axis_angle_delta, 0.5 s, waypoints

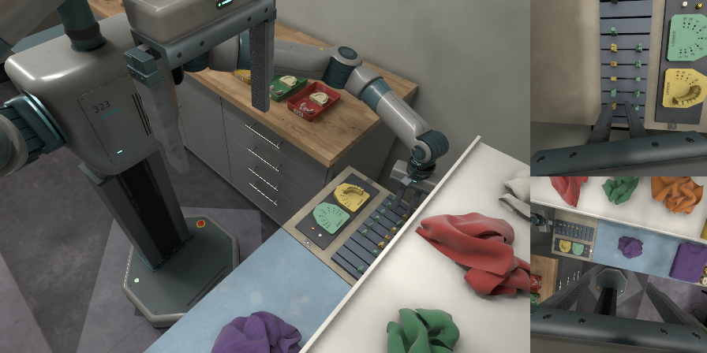R 521 -55 650, 0 0 -100, 0 -100 0, 128. L 714 464 68, 8 -1 -100, -99 -9 -8, 28. Base. Camera 750 -243 914, -41 48 -77, 76 65 0

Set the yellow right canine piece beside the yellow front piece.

right position: -0.1 0.0 0.0; rotation: 0.91 -0.25 -0.32 0.1
left position: 1.6 0.0 -1.0; rotation: 0.11 -0.12 -0.99 9.6
base: 0.1 0.0 0.0
